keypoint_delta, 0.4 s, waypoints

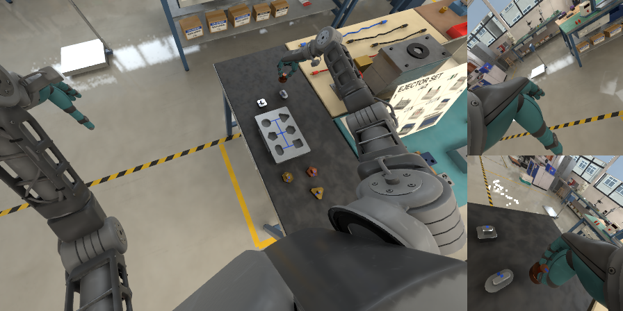R 255 613 628, 0 100 0, -87 0 50, 16, tips 15 31 124, 23 62 125, 6 63 125, -11 43 56. L -408 358 247, 0 100 0, 59 0 -81, 96, tips 15 12 123, 21 -106 124, 4 -106 125, -13 -107 122. Base. Camera 685, 0 95 31, 100 0 0

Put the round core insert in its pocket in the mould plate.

R491475472487499506513499493t500508498i499496499m500497499r500500500 L500500500 B500500500
